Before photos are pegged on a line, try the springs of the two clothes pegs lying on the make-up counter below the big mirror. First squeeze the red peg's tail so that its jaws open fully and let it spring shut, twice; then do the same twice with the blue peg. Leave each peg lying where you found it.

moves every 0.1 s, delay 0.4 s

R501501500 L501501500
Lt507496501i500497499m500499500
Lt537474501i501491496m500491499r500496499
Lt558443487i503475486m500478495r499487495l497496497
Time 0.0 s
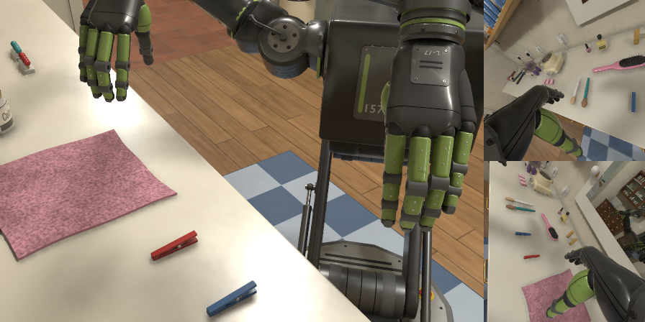C535 R460577414501600500479500402096t515488623i521606624m504606625r487607622l472604602e458558508 L538577351500600501521499598096t515512623i521394624m504394625r487393622l472396602e616555377

Lt550418467i505470479m500461483r497472485l494491493
Lt510412453i505470475m500465479r496469480l490484486
Lt485438464i503484485r496479484l491484485
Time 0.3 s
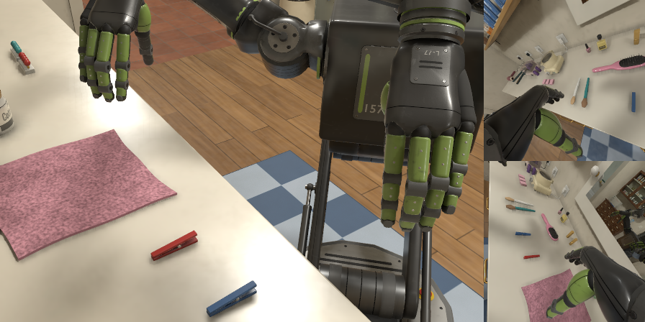C535 R460577414501600500479500402096t515488623i521606624m504606625r487607622l472604602e458558508 L538577351500600501521499598096t516511623i521394624m504394625r487393622l472396602e616555377

Li501495495m501491491l494492492
Lt489491495i499502503m500498499
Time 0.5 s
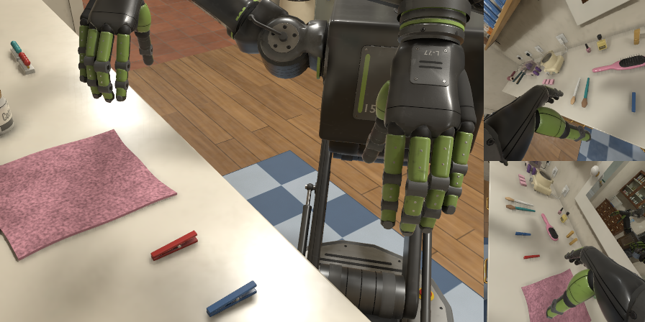C535 R460577414501600500479500402096t515488623i521606624m504606625r487607622l472604602e458558508 L538577351500600501521499598089t552489624i522385620m504384624r487388620l471395602e616555377

Lt495506506i493527521m500519514r500511509l499501501
Lt492521512i490559528m499574520r503553521l502523512
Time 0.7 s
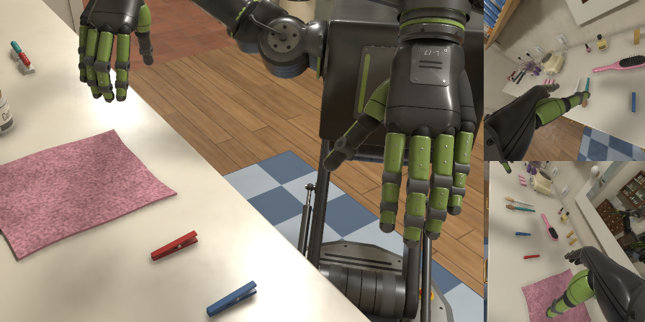C535 R460577414501600500479501402096t515488623i521606624m504606625r487607622l472604602e458558508 L538577351500600501521499598054t579430595i525365606m504356611r485366608l467389598e616555377

Lt483535511i492579519m501602486r506591498l510562506
Lt471543500i497562506m502581456r507585458l515575477
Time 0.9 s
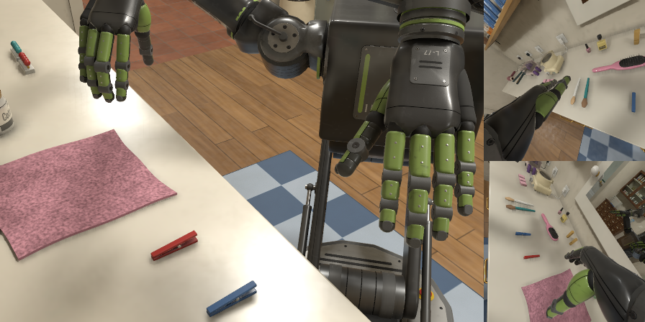C535 R460577414501600500479501402096t515488623i521606624m504606625r487607622l472604602e458558508 L538577351500600501521499598032t563401577i527358599m504349603r483358601l462381590e616555377

Lt474535494m502536457r505547450l512551457
Lt482522494i501511498l508518466
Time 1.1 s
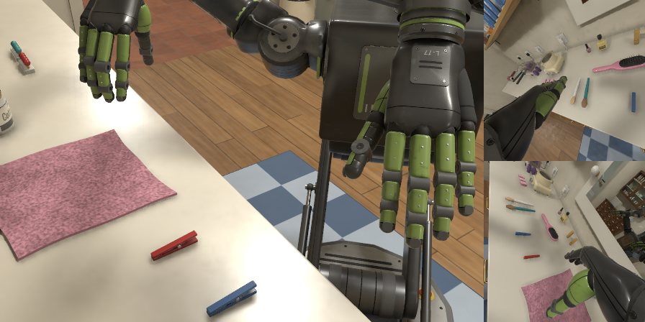C535 R460577414501600500479501402096t515488623i521606624m504606625r487607622l472604602e458558508 L538577351500600500521499598026t558400578i524366607m504352607r482360602l461383592e616555377

Lt490511496i500502499r500501492
Lt496503498i500503499m500500495r500500495l501500495
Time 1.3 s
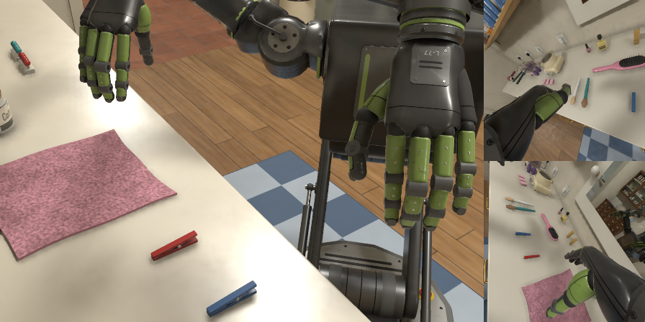C535 R460577414501600500479501402096t515488623i521606624m504606625r487607622l472604602e458558508 L538577351500600501521499598000t550418588i516414628m504421621r486413620l465410605e616555377

L497502503500501500500t498502499i500504499l500499496
L491504507499503501500t499501499i500502499r500500497e495490506
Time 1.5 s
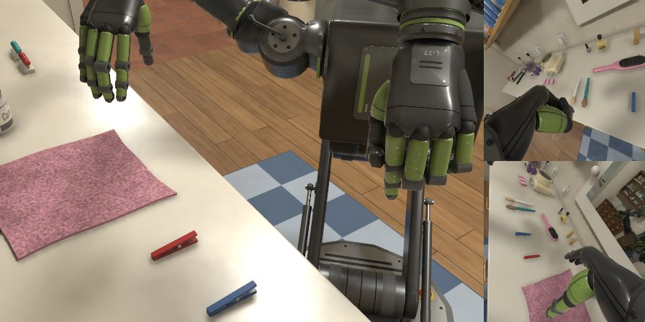C535 R460577414501600500479501402096t515488623i521606624m504606625r487607622l472604602e458558508 L538577351500600501521499598000t532444585i516445627m505455582r490459578l475460576e616555377

L481506512499506501500i500502500e491490507
L473508517498509501500t499501499
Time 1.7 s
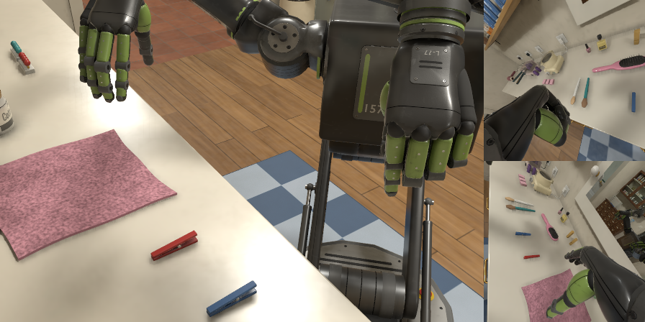C535 R460577414501600500479501402096t515488623i521606624m504606625r487607622l472604602e458558508 L538577351500600500521499598000t524453582i517447626m506457579r490460570l478462564e616555377

L464511522498512502500
R501501500 L460514525498513502500
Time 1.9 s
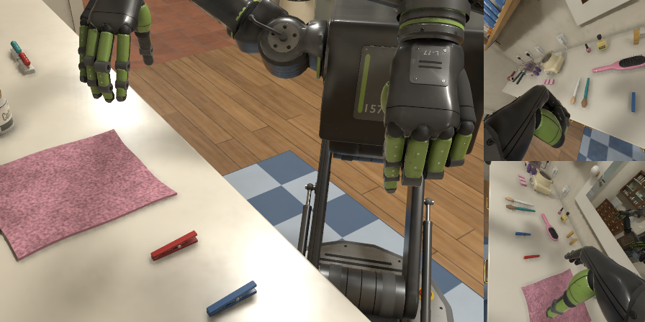C535 R460577414501600500479501402096t515488623i521606624m504606625r487607622l472604602e458558508 L538577351500600500521499598000t523455581i517450625m506456575r490460567l478461561e616555377

L458515526497514502500e475493512
L458517526497514502500e476486517
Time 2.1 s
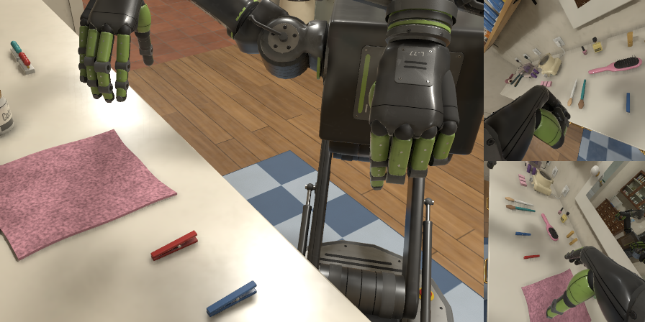C535 R460577414501600500479501402096t515488623i521606624m504606625r487607622l472604602e458558508 L534578353499600500525501597000t522455581i517451625m506456574r490460566l478461560e614553378

L459518526497514502500e474493514
L460520525498514503500e472504509
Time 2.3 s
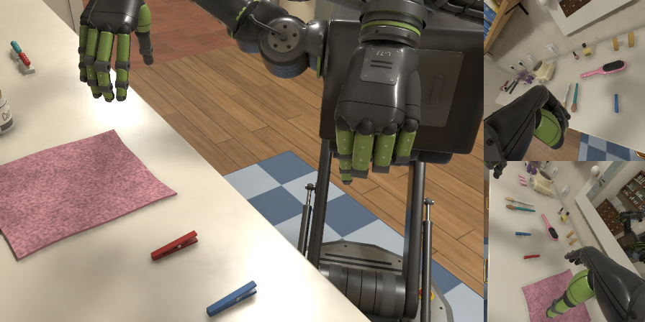C535 R460577414501600500479501402096t515488623i521606624m504606625r487607622l472604602e458558508 L526580358498600498533502594000t521456580i517453624m506456574r490460566l478461560e610554379

L460523524498514503500
L461526523497514503500
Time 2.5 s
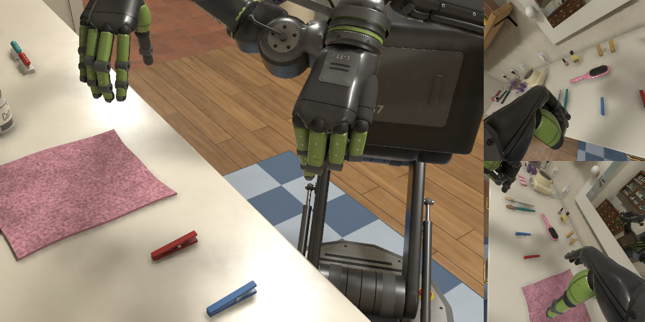C535 R460577414501600500479501402096t515488623i521606624m504606625r487607622l472604602e458558508 L517583364497600496543505590000t521456580i517453624m506456574r490460566l478461560e604553381

L464531522497514502500
L467535520498514502500
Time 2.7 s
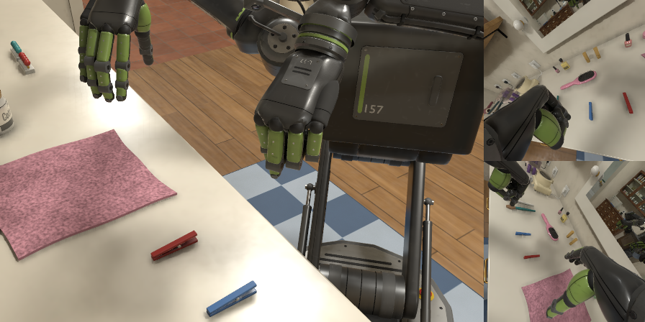C535 R460577414501600500479501402096t515488623i521606624m504606625r487607622l472604602e458558508 L508587369496600494552507585000t521456580i517453624m506456574r490460566l478461560e599552384

L473537517498514503500
L480538512498512503500e487526497
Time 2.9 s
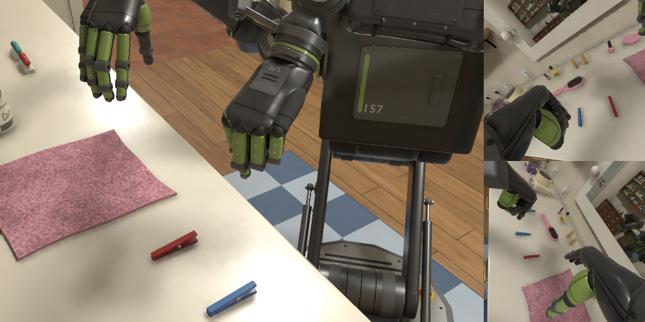C535 R460577414501600500479500402096t515488623i521606624m504606625r487607622l472604602e458558508 L499591374493600494560509579000t521456580i517453624m506456574r490460566l478461560e593554385

L488535508498510502500e492526495
L494529504498508502500e497518496
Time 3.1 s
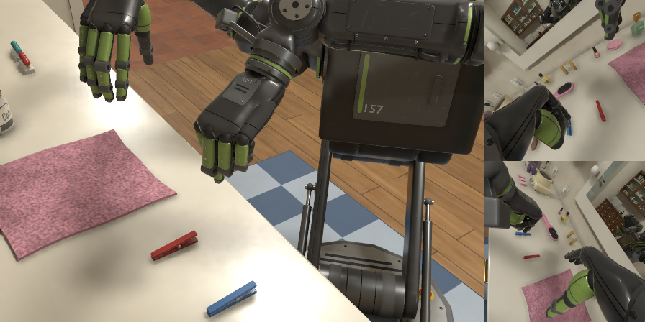C535 R460577414501600500479501402096t515488623i521606624m504606625r487607622l472604602e458558508 L490597379491599492568512572000t521456580i517453624m506456574r490460566l478461560e588558387

L498521502499506502500
L500513501
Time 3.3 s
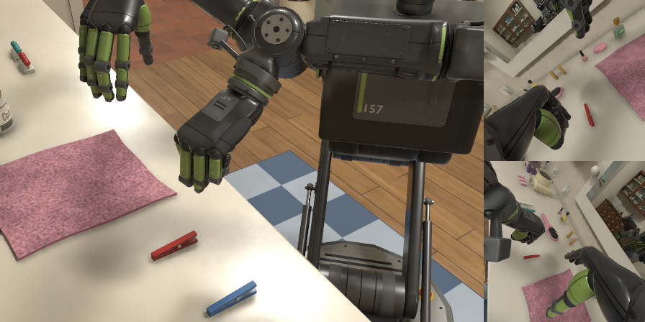C535 R460577414501600500479500402096t515488623i521606624m504606625r487607622l472604602e458558508 L484605383489599492575514565000t521456580i517453624m506456574r490460566l478461560e584562387

L501507500500501500500
hold
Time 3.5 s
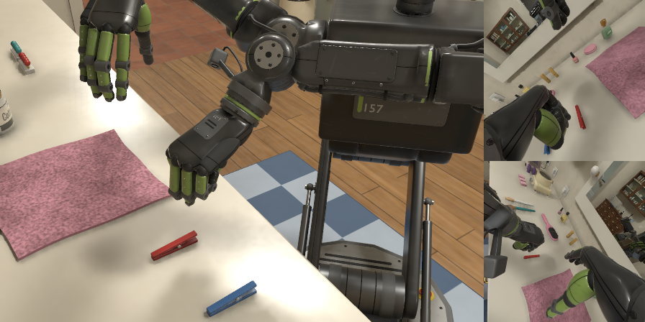C535 R460577414501600500479500402096t515488623i521606624m504606625r487607622l472604602e458558508 L480613385487599491580515558000t521456580i517453624m506456574r490460566l478461560e582568386

hold
hold
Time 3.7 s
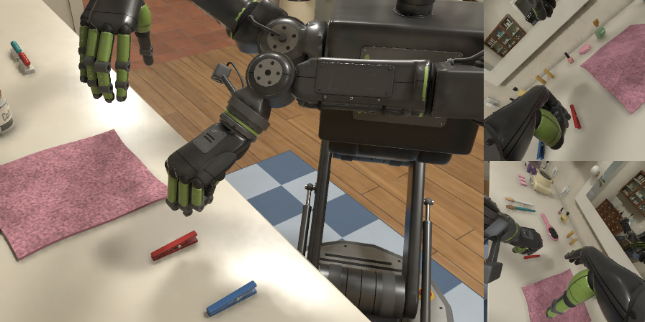C535 R460577414501600500479501402096t515488623i521606624m504606625r487607622l472604602e458558508 L480618386486599491582517554000t521456580i517453624m506456574r490460566l478461560e582571385

hold
L502501499
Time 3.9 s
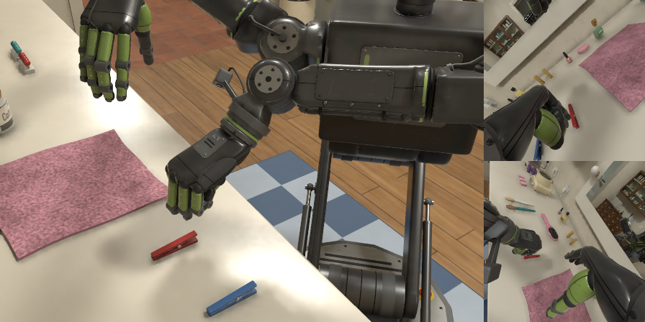C535 R460577414501600500479501402096t515488623i521606624m504606625r487607622l472604602e458558508 L480619386486599491583517554000t521456580i517453624m506456574r490460566l478461560e582572384

L502502499
hold
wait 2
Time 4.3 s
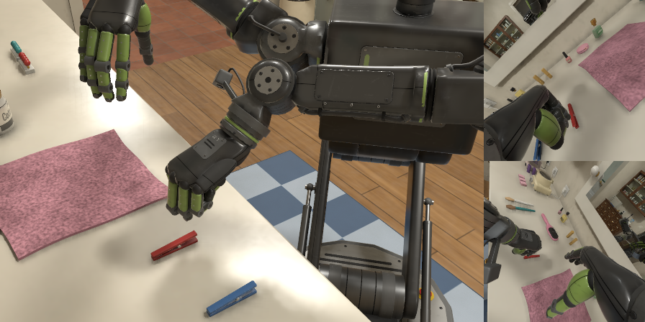C535 R460577414501600500479501402096t515488623i521606624m504606625r487607622l472604602e458558508 L480619386486599491583517553000t521456580i517453624m506456574r490460566l478461560e582572384

L502505498
L503509496e501508497
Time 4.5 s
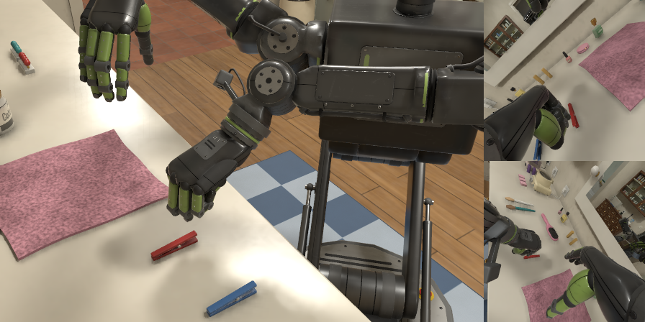C535 R460577414501600500479500402096t515488623i521606624m504606625r487607622l472604602e458558508 L480620386486599491583517553000t521456580i517453624m506456574r490460566l478461560e582572384

L503511495e502515495
L502510497e500513497
L501512499
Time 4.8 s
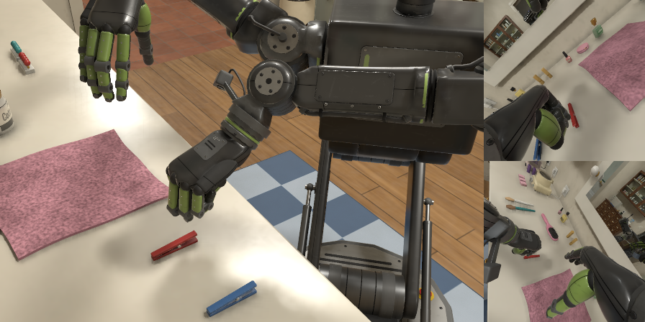C535 R460577414501600500479500402096t515488623i521606624m504606625r487607622l472604602e458558508 L480620386486599491583517553000t521456580i517453624m506456574r490460566l478461560e582572384

L501514500
L501514501e500510499
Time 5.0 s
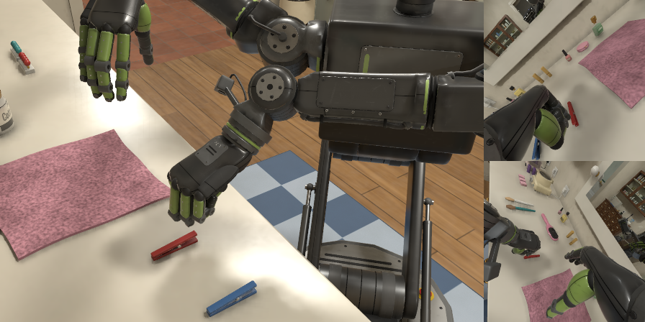C535 R460577414501600500479500402096t515488623i521606624m504606625r487607622l472604602e458558508 L480622385486599491583517554000t521456580i517453624m506456574r490460566l478461560e582574383

L501514500e500511499
L501512500500500500500e500512499
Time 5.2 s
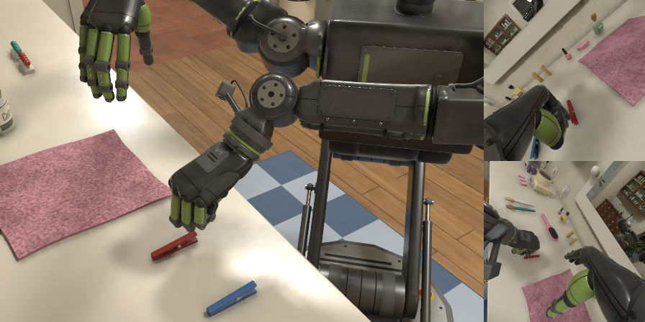C535 R460577414501600500479501402096t515488623i521606624m504606625r487607622l472604602e458558508 L480624384486599491583517554000t521456580i517453624m506456574r490460566l478461560e583577382

Le498510500
hold
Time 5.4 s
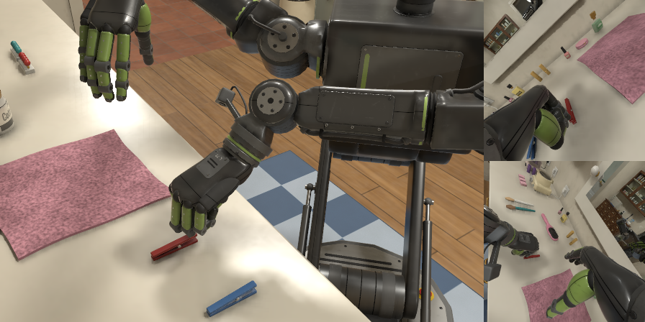C535 R460577414501600500479500402096t515488623i521606624m504606625r487607622l472604602e458558508 L480626384486599491583517553000t521456580i518454624m506456574r490460566l478461560e583579382

L500507500i499497501
L501496500
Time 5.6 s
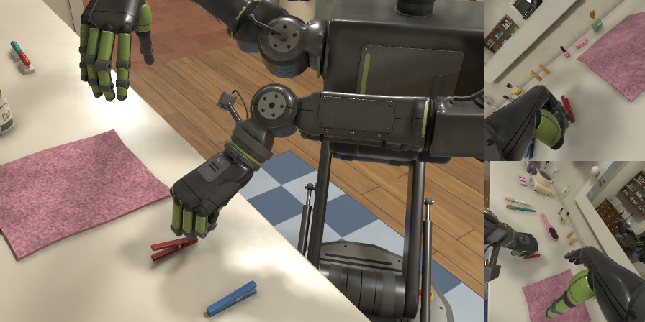C535 R460576414501600500479500402096t515488623i521606624m504606625r487607622l472604602e458558508 L480628384485598491583518553000t521456580i518455624m506456574r490460566l478461560e583581382

L501484500i499496501e499484503
L501486500i499496501e500483503
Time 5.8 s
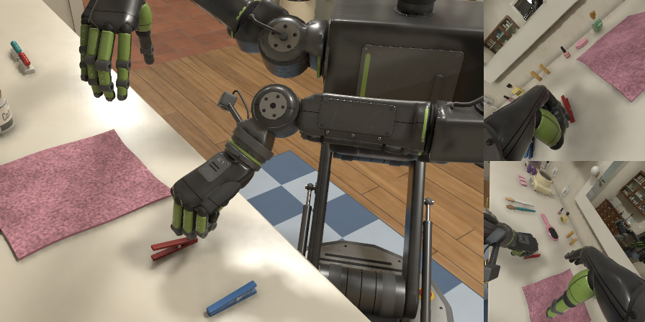C535 R460576415501600500479500402096t515488623i521606624m504606625r487607622l472604602e458558508 L481628384485598490583518553000t521456580i518455624m506456574r490460566l478461560e583583381

Li500499500
hold
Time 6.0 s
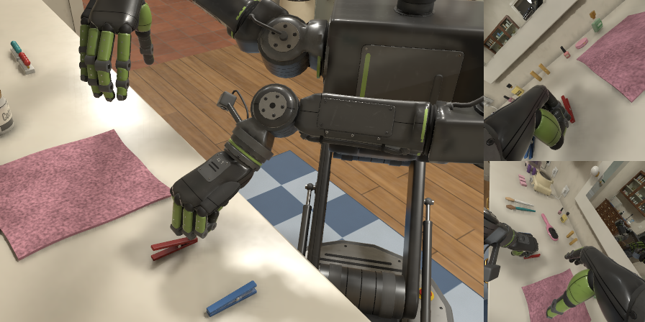C535 R460577414501600500479500402096t515488623i521606624m504606625r487607622l472604602e458558508 L481627384485598490583518553000t521456580i518454624m506456574r490460566l478461560e583583381

hold
L501508499i500498501
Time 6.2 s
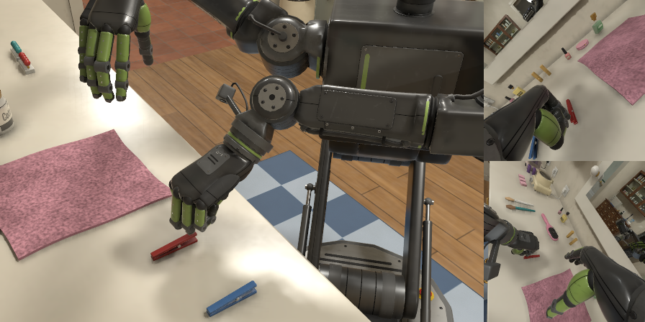C535 R460577414501600500479501402096t515488623i521606624m504606625r487607622l472604602e458558508 L480623384485598491583517553000t521456580i517453624m506456574r490460566l478461560e583581382

L501515500i500498501
L500518500
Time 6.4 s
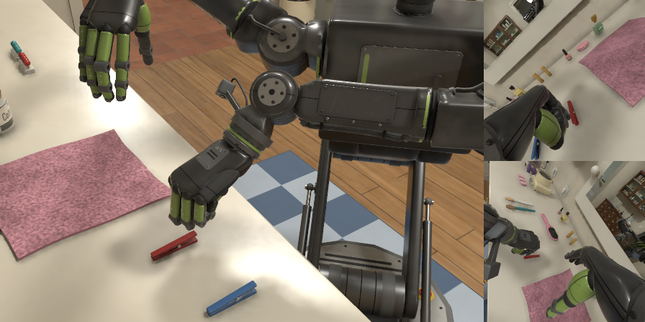C535 R460577414501600500479500402096t515488623i521606624m504606625r487607622l472604602e458558508 L480623384486599491583517553000t521456580i517454624m506456574r490460566l478461560e583579382

L501515500
L501512500i499497501
